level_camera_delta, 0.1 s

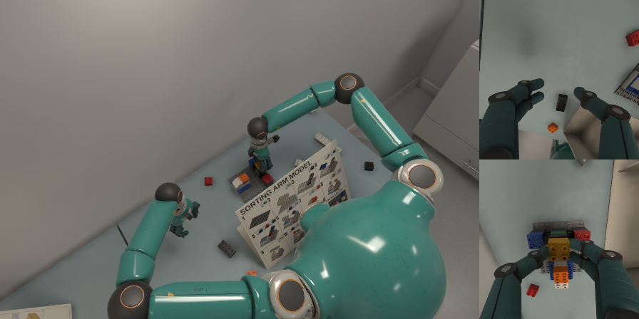R -13 1032 588, 0 100 0, 55 0 -84, 25, tips 0 -22 144, 12 21 146, -12 20 146. L -264 979 338, 0 100 0, 56 0 83, 46, tips 0 32 146, 12 -31 147, -12 -31 147. Base. Camera 1932, -8 86 51, 100 9 0

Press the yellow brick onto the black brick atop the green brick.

R499503499500498500485t500525490i500480493m500479491 L500500500500500500499t500500500i500501500m500500500 B500500500
